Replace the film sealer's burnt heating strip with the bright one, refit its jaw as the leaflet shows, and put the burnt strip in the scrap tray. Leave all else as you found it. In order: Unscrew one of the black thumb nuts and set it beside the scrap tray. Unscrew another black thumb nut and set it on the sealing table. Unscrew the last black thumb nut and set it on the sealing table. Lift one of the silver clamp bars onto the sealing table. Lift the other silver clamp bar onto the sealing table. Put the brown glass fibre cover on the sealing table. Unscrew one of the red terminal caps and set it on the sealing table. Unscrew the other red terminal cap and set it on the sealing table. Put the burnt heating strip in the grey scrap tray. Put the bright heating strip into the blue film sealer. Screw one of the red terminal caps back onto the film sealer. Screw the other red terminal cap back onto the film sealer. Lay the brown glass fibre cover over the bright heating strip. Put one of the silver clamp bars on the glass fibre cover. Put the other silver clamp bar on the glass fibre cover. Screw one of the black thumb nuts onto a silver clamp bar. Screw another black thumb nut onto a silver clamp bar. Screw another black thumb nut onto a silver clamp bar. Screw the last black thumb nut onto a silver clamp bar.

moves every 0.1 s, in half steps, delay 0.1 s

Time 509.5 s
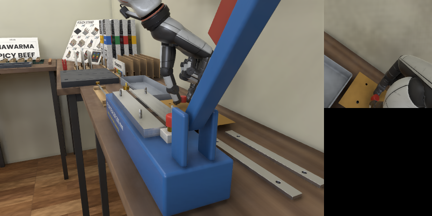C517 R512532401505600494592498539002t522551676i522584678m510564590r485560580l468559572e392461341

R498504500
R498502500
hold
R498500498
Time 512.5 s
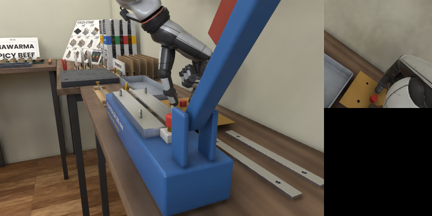C517 R512533401505600494592498539010t522546676i522592678m509562603r486558592l470556583e392461342

R498488498t499490502i498505502m500500503r500500503l500500503
R498478498t499488503i498507503m500500503r500500503l500499502
R497468485t499489502m500500503r500500503l500500503
R496464469t500497501i500501500m500500503r500500502l500500502
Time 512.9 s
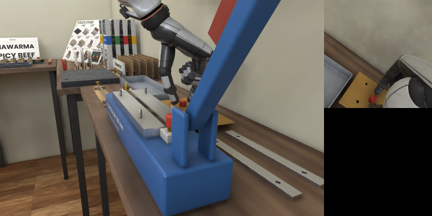C517 R512531401505600494592498539013t521542676i522592678m509561602r486558592l470556583e392461341

R492468446t500501500i500499499m500500503l500500502
R489478429
R491480419
R493474415
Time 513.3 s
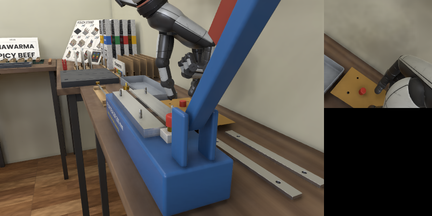C517 R511526391505600494592498539015t521540677i522593678m509561605r486557593l470556585e387459338

R493468417
R495464420
R496464422
R496466420
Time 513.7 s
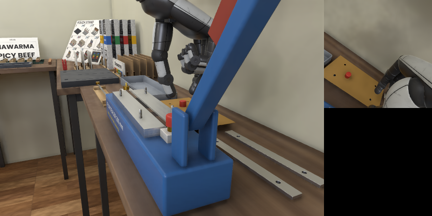C517 R510519373505600494592497539015t521540677i522593678m509561605r486558594l470556585e382459334

R495470418
R493480417
R487490416
R481496415
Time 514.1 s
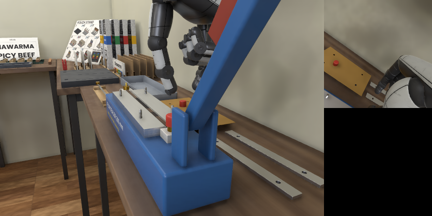C517 R509513355505600494592498539015t521540677i522593678m509561605r486558594l470556585e379458333

R476498418
R478498423
R482500432
R487502441
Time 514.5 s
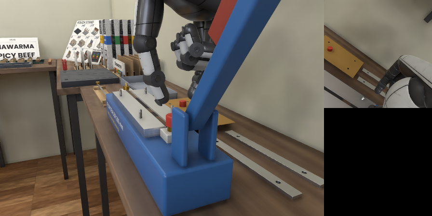C517 R505513338505600495592497539015t521540677i522593678m509561605r486558594l470556585e375458332

R491506460
R494508479
R498508491
R498502498
